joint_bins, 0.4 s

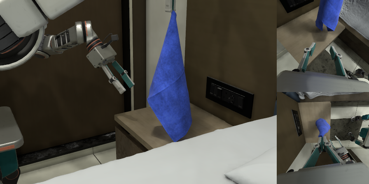R joints 170 14 -101 61 162 -126 172, 760 -122 483, 0 0 -100, -98 -18 0, 1. L joints 96 32 -61 123 69 -84 45, 651 13 184, 39 -55 -74, -82 -57 0, 60. Torso joints 6. Camera 140 -1033 588, 45 82 -35, 88 -48 -1

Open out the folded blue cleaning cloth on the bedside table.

128 128 128 128 128 128 128 0 128 128 128 128 128 128 128 107 128
